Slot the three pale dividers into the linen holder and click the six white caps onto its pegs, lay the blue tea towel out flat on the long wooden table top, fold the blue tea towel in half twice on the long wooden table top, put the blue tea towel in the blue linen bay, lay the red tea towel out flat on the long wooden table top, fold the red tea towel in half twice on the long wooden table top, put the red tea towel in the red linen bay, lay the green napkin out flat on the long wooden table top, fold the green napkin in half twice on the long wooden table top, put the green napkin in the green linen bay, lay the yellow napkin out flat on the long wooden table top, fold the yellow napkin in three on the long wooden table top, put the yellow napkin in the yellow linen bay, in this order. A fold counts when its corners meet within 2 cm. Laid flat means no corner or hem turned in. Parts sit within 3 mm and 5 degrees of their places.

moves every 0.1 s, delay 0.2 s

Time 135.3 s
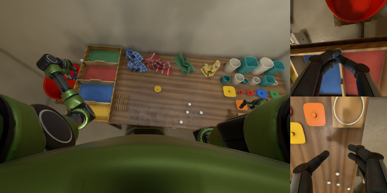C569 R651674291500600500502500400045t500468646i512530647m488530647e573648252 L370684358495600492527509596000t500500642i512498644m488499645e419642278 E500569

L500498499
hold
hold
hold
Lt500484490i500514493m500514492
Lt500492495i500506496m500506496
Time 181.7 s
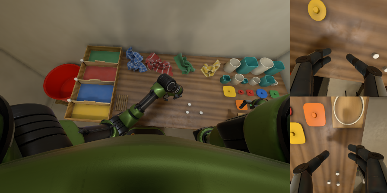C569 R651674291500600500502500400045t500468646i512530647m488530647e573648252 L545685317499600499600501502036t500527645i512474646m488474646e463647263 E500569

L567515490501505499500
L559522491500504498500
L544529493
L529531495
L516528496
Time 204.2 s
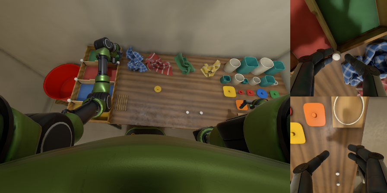C569 R651674291500600500502500400045t500468646i512530647m488530647e573648251 L445685396497600503556499583028t500523645i512478647m488478646e441637294 E500569

hold
hold
hold
Lt500496500i500505500m500504501
hold
Lt500496500i500505500m500504500
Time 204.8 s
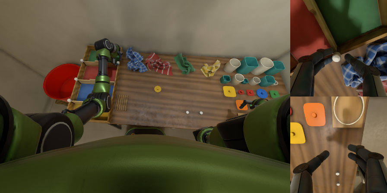C569 R651674291500600500502500400045t500468646i512530647m488530647e573648251 L445687396497600503556499583028t500523645i512478647m488478646e441638293 E500569

Lt500496500i500505500m500501500
Lt500496500i500505500
Lt500496500i500505500
Lt500496500i500506500
Lt500496500i500500499
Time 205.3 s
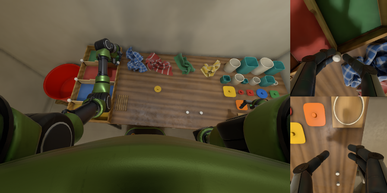C569 R651674291500600500502500400045t500468646i512530647m488530647e573648251 L445687396497600503556499583017t500517645i512485647m488480647e441638293 E500569

Lt500499500i500502499m500502499
Lt500499499i500503499m500503499
Li500504499
hold
hold
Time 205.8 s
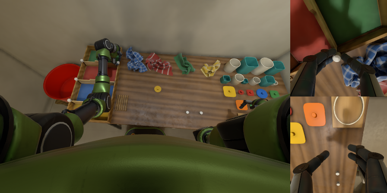C569 R651674291500600500502500400045t500468646i512530647m488530647e573648251 L445687396497600503556499583014t500515646i512487647m488480647e441638293 E500569

L500499499i500502499
L500498499
L500497499
L500496499
L500496499
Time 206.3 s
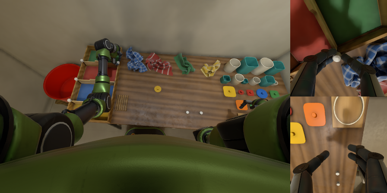C569 R651674291500600500502500400045t500468646i512530647m488530647e573648251 L445687396497600503556499583014t500515645i512487647m488480647e441638293 E500569

L500496499
hold
hold
hold
hold
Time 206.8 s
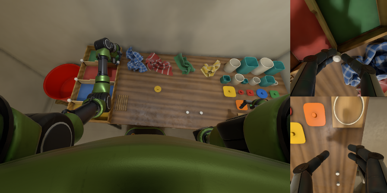C569 R651674291500600500502500400045t500468646i512530647m488530647e573648251 L445686396497600503556499583014t500515645i512487647m488481647e441638293 E500569

L499498499t500496499i500504499m500504499
L499497499t500495499m500505499
L499494499t500495498
L499491499i500503499m500504499
L499487498t500496499
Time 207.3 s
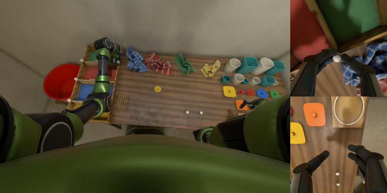C569 R651674291500600500502500400045t500468646i512530647m488530647e573648251 L445685396497600503556499583012t500514645i512488646m488481647e441638293 E500569

L499484498
L499481498
L499480499
L499482499
L499486500
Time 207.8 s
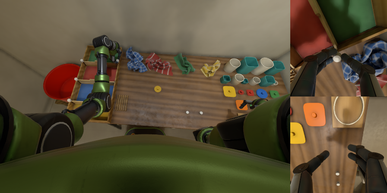C569 R651674291500600500502500400045t500468646i512530647m488530647e573648251 L445680395497600503556499583012t500514645i512488646m488481647e441637294 E500569

L499491500
hold
hold
hold
hold
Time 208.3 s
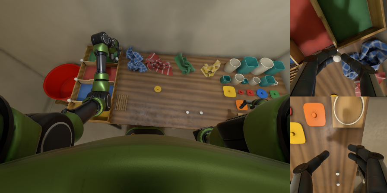C569 R651674291500600500502500400045t500468646i512530647m488530647e573648251 L445676396497600503556499583012t500514645i512488646m488481647e441637295 E500569

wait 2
L499500499
L499501499
hold
L499502499
hold
L499502499
L499502499
L499502499
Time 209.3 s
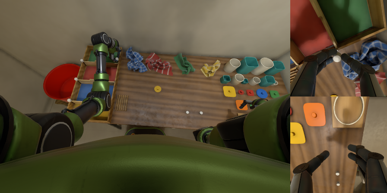C569 R651674291500600500502500400045t500468646i512530647m488530647e573648251 L445676396497600503556499583012t500514645i512488646m488481647e441637295 E500569

L499502499
L499502499
L499502499
L499502498
hold
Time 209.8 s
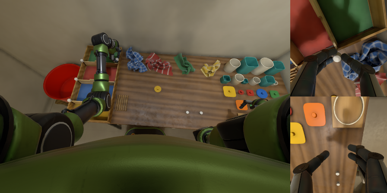C569 R651674291500600500502500400045t500468646i512530647m488530647e573648251 L445677396497600503556499583012t500514645i512488646m488481647e441637295 E500569

L499502499
hold
L499502499
Lt500496498i500502500
L499502499
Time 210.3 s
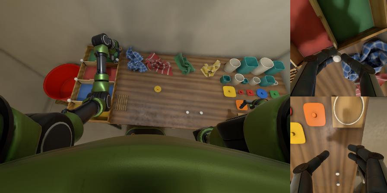C569 R651674291500600500502500400045t500468646i512530647m488530647e573648251 L445678396497600503556499583012t500514645i512488646m488481647e441637294 E500569

L499502499
L499502499
L499502499
hold
L499501498
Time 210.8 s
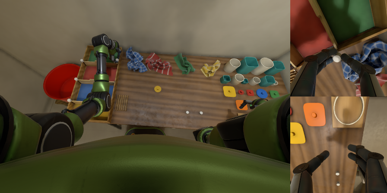C569 R651674291500600500502500400045t500468646i512530647m488530647e573648251 L444679396497600503556499583012t500514645i512488647m488481647e441637294 E500569

L499501498
L499502498500500499500
L499502499
L499502499
L499502499
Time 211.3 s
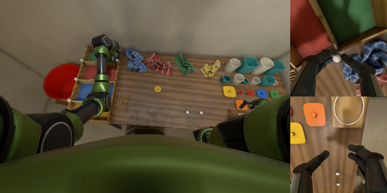C569 R651674290500600500502500400045t500468646i512530647m488530647e573648251 L444680395497600503556499583012t500514645i512488647m488481647e440637294 E500569

L499502499
L499502499
L500502499
L500502499
hold
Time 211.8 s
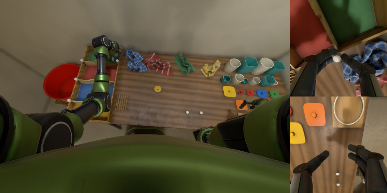C569 R651674291500600500502500400045t500468646i512530647m488530647e573648251 L444681395498600503556499583012t500514645i512488647m488481647e440637294 E500569

L499502499
hold
L499502499
hold
L499502499
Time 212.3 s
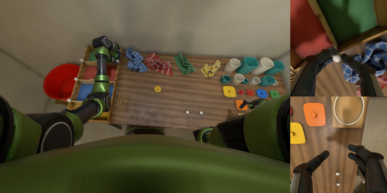C569 R651674291500600500502500400045t500468646i512530647m488530647e573648251 L444682395498600503556499583012t500514645i512488647m488481647e440637294 E500569

hold
L499502499
hold
L499502499
hold
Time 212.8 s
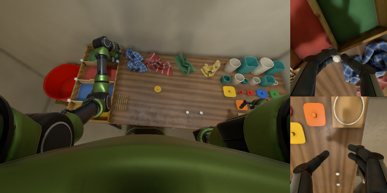C569 R651674291500600500502500400045t500468646i512530647m488530647e573648251 L444683395498600503556499583012t500514645i512488647m488481647e440638293 E500569

L499502499499500500500
L499502499
L499502499
L500503499
L500503499
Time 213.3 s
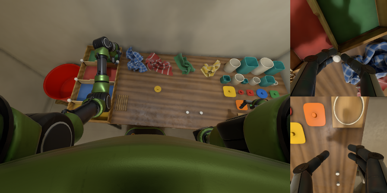C569 R651674291500600500502500400045t500468646i512530647m488530647e573648251 L444684395498600502556500583012t500514645i512488647m488481647e440637294 E500569

L500504499t500497499i500503499
L500505499
L499505499
hold
hold
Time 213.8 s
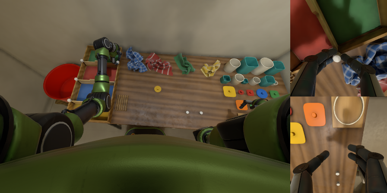C569 R651674291500600500502500400045t500468646i512530647m488530647e573648251 L444685395498600502556500583012t500514645i512488647m488481647e440637294 E500569

hold
hold
hold
hold
Lt500498499i500501499m500502499
Lt500499500i500500501m500500501
